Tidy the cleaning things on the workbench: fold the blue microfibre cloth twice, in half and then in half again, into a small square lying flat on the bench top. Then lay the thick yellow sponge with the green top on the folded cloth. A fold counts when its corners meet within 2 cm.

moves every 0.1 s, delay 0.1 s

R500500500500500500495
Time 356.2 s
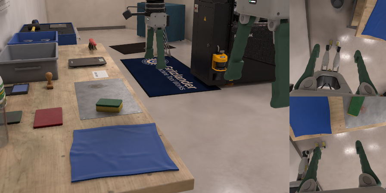C523 R510573498500600500473500596124e577475524 L550550370500600500473500596124e593459309

R495502498499499501500
R488506495498497502483
R478511492496494503500
R469516489493491504480
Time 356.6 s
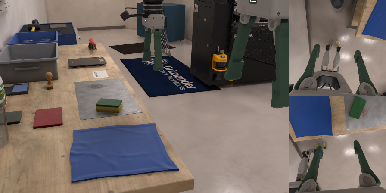C523 R507575496498600498470502595106e575476524 L550550370500600500473500596124e593459309

R462519486492489505500
R458521484492488507479
R457521484492488508500
R457521484491488509480
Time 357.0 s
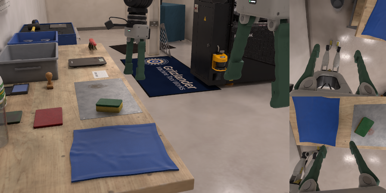C523 R490583490492599485454509588078e566482522 L550550370500600500473500596124e593459309

R457521483491488509500
R457521484492488509482
R456521484493488510500
R457521484493489511490
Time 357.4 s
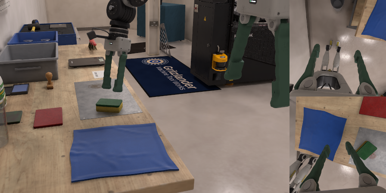C523 R471592483485595472437513576052e555490518 L550550370500600500473500596124e593459309

R458522484492490511500
R458524485493490511500
R460525485494490511500
R463524486494491511500
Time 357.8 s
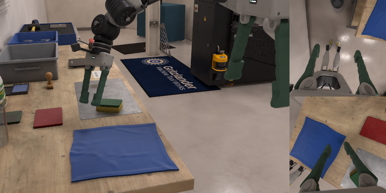C523 R453603476478589459424510564047e545502513 L550550370500600500473500596124e593459309

R470520489495493509500
R478515492496495507500
R487508495498498505500
R495503498499500503500
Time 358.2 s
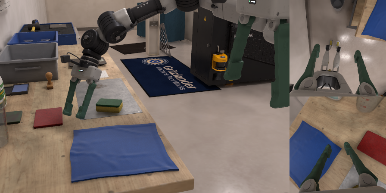C523 R441611471474583451417506555047e537514508 L550550370500600500473500596124e593459309

hold
hold
R500501500
R499508500
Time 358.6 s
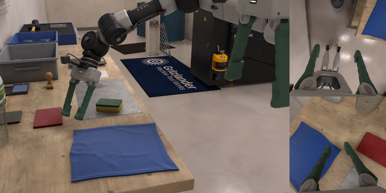C523 R441611471472582451417505555047e537515508 L550550370500600500473500596124e593459309

R499516500
R498520500500499500500
R498522500
R499521500
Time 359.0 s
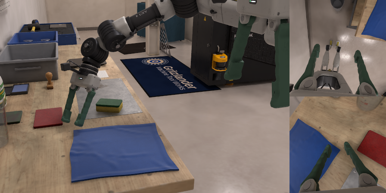C523 R440618471473583451416505555047e535519507 L550550370500600500473500596124e593459309

R499518499
R499510500
R500504500
hold
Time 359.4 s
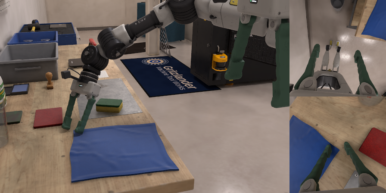C523 R440623471472582451416504555046e534524505 L550550370500600500473500596124e593459309

hold
R501503499500500500484
R503503498500500500469
R506503496
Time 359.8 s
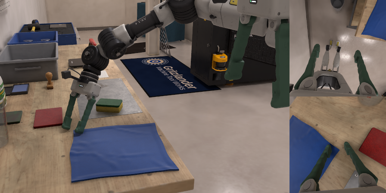C523 R440623470472582451416504555040e535524506 L550550370500600500473500596124e593459309

R508503495500500499460
R507503496
R507502496
R506501497
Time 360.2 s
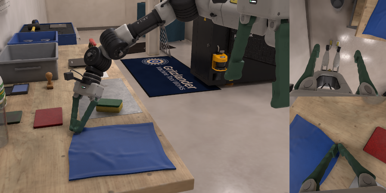C523 R443624468472582451417505555001e535523507 L550550370500600500473500596124e593459309

R505500497
R506493496
R507483495
R510472491500500501500
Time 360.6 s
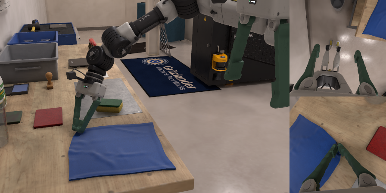C523 R445622467472582451417505555001e537520509 L550550370500600500473500596124e593459309

R516468488
R523469485501500501500
R527473483
R524480486501500500500
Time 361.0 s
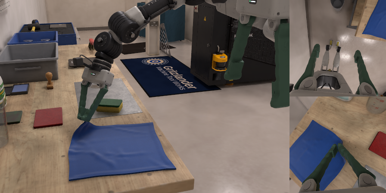C523 R453608461470582452417502555001e543510515 L550550370500600500473500596124e593459309

R517486490501500500500
R508493494
hold
hold
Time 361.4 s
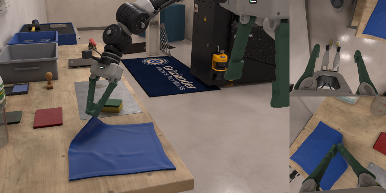C523 R460603457470583453417501556001e549505519 L550550370500600500473500596124e593459309

hold
R500500500
hold
hold
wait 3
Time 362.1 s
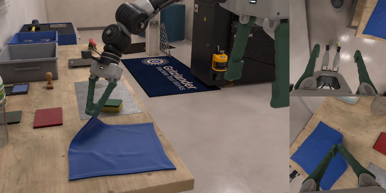C523 R460603457470583452417502555001e548505519 L550550370500600500473500596124e593459309

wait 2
R502500500
R508498498500500501500
R516495497500499501500
R527492496501498501500
R535491496502497502500e523492518
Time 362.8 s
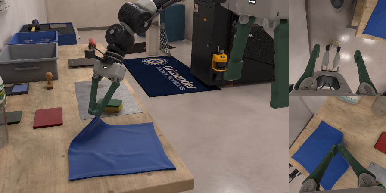C523 R463602457470582452416501555001e551504521 L550550370500600500473500596124e593459309

R539493501502494502500
R539497506501491502500
R536501511501489502500
R533504514501488501500
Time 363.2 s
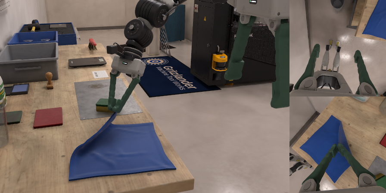C523 R479599457470582452412496548001e562503531 L550550370500600500473500596124e593459309

R527506515501486501500
R521508515500485501500
R516507514500487500500
R512506512501490500500
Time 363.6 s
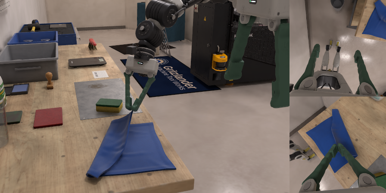C523 R491602464478582447405493529001e571509538 L550550370500600500473500596124e593459309

R506503506500494500500
hold
hold
R500500500501500500500
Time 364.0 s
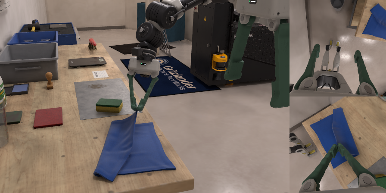C523 R495603467483582445402493520001e573510539 L550550370500600500473500596124e593459309

hold
hold
hold
hold
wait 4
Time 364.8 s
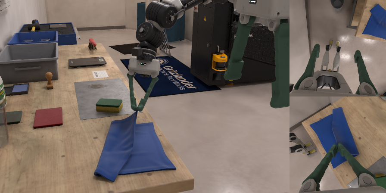C523 R495603467483582446402493520001e572510539 L550550370500600500473500596124e593459309

hold
hold
hold
hold
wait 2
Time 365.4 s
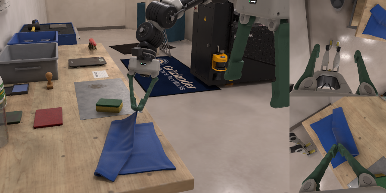C523 R495603467483582446402493520001e572510539 L550550370500600500473500596124e593459309

hold
hold
hold
hold
hold
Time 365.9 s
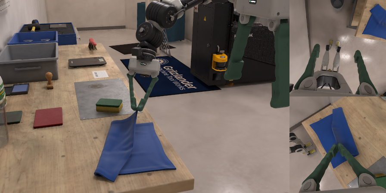C523 R495603467483582446402493520001e572510539 L550550370500600500473500596124e593459309

hold
hold
hold
hold
